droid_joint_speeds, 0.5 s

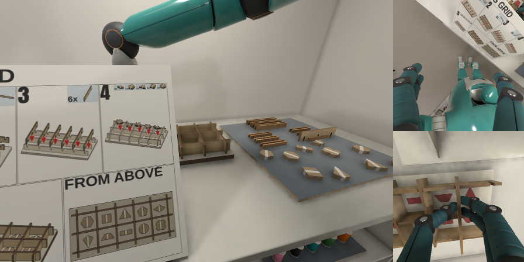R joints 93 55 -88 84 96 -68 -8, 549 -190 78, 4 8 -100, 57 82 8, 0, tips 0 -8 145, 12 8 146, -12 9 146. L joints 119 65 -52 107 -54 115 -8, 338 154 454, 0 0 -100, 0 -100 0, 126, tips 0 75 145, 12 -74 147, -12 -74 147. Torso joints 463. Base. Head -46 25. Camera 171 -66 264, 63 -65 -42, -72 -70 0

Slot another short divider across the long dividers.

[-0.02, 0.00, 0.00, 0.01, -0.02, 0.03, 0.00, 1.00, 0.000, 0.000, 0.000, 0.000, 0.000, 0.000, 0.000, 0.000, 0.000, 0.00, 0.00, 0.00, 0.00, 0.00, 0.00, 0.00, 0.00, 0.000, 0.000, 0.000, 0.000, 0.000, 0.000, 0.000, 0.000, 0.000, 0.000, 0.000, 0.000, 0.000, 0.00, 0.00]
